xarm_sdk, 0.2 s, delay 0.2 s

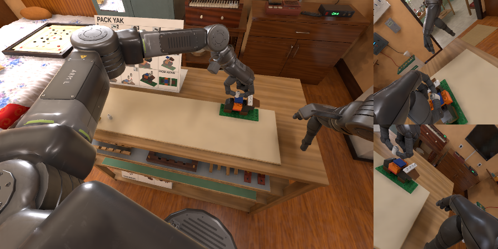R 501 -139 111, 0 0 -100, 97 24 0, 96, tips 15 -12 123, 21 106 124, 4 106 125, -13 107 122, -28 104 102. L 557 84 118, 2 -2 -100, -23 97 -3, 4, tips 18 -33 106, 19 -59 108, 7 -45 63, -10 -43 56, -22 -42 51. Base. Head 28 50. Camera 98 36 533, 51 30 -81, 47 -88 -4
right.set_servo_cartesian([501.3, -138.6, 110.8, 179.9, 0.1, 104.0])
right.set_gripper_position(850)
right.move_thumb(15.0, -12.0, 123.1)
right.move_index(21.1, 105.7, 124.2)
right.move_middle(4.0, 106.2, 125.3)
right.move_ring(-12.5, 106.7, 121.6)
right.move_little(-28.1, 104.4, 102.2)
left.set_servo_cartesian([556.8, 83.6, 118.2, -178.5, 0.9, -166.9])
left.set_gripper_position(33)
left.move_thumb(18.3, -33.0, 106.1)
left.move_index(19.3, -58.9, 107.9)
left.move_middle(6.7, -44.6, 63.1)
left.move_ring(-9.7, -43.3, 55.7)
left.move_little(-22.0, -41.8, 51.0)
base.move(0.0, 0.0, 0.0)
head.move(27.9, 49.9)

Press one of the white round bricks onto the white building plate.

right.set_servo_cartesian([501.1, -139.4, 110.7, 179.9, 0.1, 104.0])
right.move_thumb(14.9, -11.9, 123.1)
left.set_servo_cartesian([563.8, 29.7, 112.9, -178.2, 1.4, -165.9])
left.set_gripper_position(0)
left.move_thumb(18.3, -35.0, 105.1)
left.move_index(19.2, -53.9, 105.9)
left.move_middle(6.7, -44.1, 63.5)
left.move_ring(-9.8, -43.5, 55.5)
left.move_little(-21.5, -41.5, 51.3)
base.move(0.1, 0.0, 0.0)
